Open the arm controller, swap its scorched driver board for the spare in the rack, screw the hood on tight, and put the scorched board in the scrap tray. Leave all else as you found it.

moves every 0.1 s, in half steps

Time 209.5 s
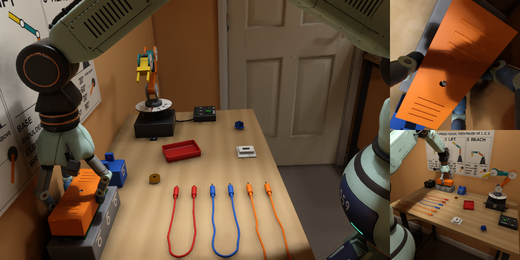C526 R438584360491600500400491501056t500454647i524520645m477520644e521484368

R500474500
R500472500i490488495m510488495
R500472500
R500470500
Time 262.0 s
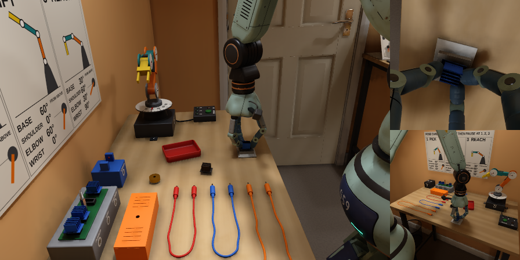C526 R528600432502600496404503528016t500477647i509509642m491509643e553460404

R498502500
hold
R500502500
R500502500
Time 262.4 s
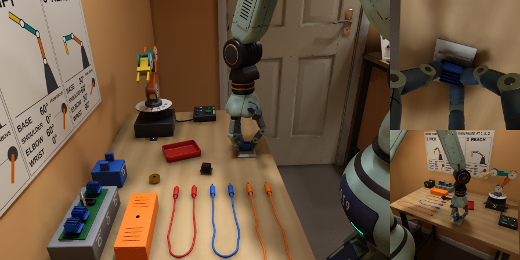C526 R528600432502600496404503528016t500477647i510509643m490508643e552460404

R498502500
R498502500
R500504500
hold
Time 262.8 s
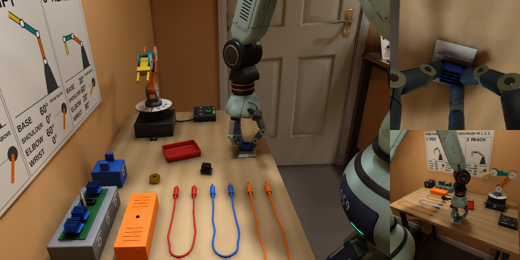C526 R528601432502600496404503528016t500477647i510509643m490508643e552460405

R500504500i493494496m503498499
R500502502t501508497i492493495m505497498
R499500504t501509496i491493494m506497497
R500500500t501510496i491492494m507496496
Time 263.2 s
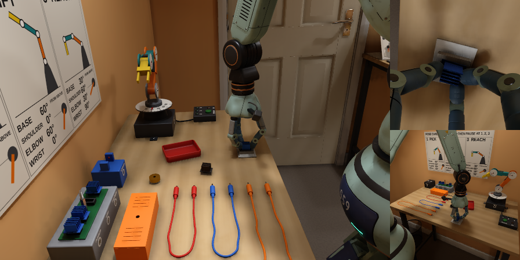C526 R528601433502600496404503528016t500477647i509509643m491508643e552460405

hold
Rt501508497i492493495m504498498
R500502500t501506498i495494497m502499500
Rm502499499
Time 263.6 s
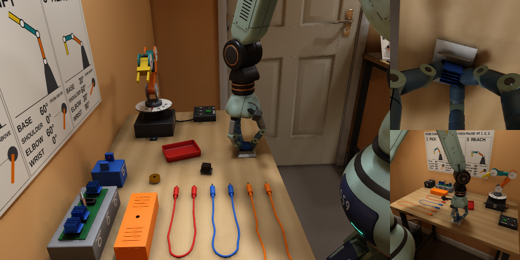C526 R528601432502600496404503528016t500477647i509509643m491508643e552460405

R500504500i494494496
Rt501508497i492493494m505497497
R500502500t501509497i491492494m506496497
Ri490492493m507496496
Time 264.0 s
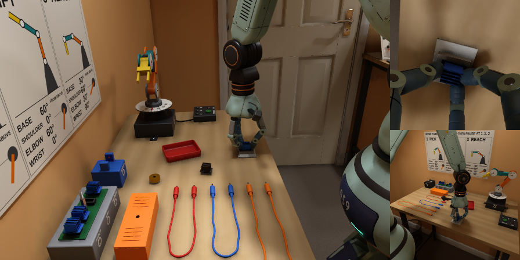C526 R528601432502600496404503528016t500477647i509509642m491508643e552460405

hold
R500500500
R502498502m506497497
R503498503t501507497i493493495m504498498
